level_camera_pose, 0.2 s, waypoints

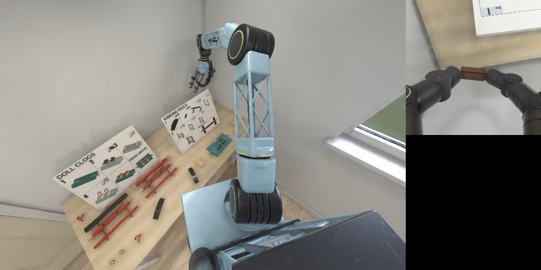R 10 627 927, -1 100 1, -81 -1 -58, 29, tips 0 -28 176, 30 98 175, 0 25 178, -30 98 175. Base. Camera 906, 0 81 59, 100 0 0
R502657482499600501419499442029t500500500i500500500m500500500r500500500 B500500500

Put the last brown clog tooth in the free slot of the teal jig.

R502649473499600500420499440014t500505499m500492498
